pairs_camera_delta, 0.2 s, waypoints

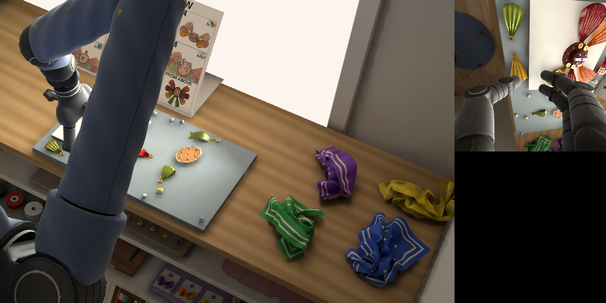R -335 -23 1820, 14 64 75, 51 -70 50, 36, tips 0 -30 176, 15 29 179, -15 29 178. Camera 1416, 8 -68 -73

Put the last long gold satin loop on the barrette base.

position x=-8 y=+25 z=-14 rotation rx=+5.2 ry=-9.6 rz=-8.2 grip=+1 thumb thumb_x=+0 thumb_y=+0 thumb_z=+0 index index_x=+0 index_y=+1 index_z=+0 middle middle_x=+0 middle_y=+0 middle_z=+0
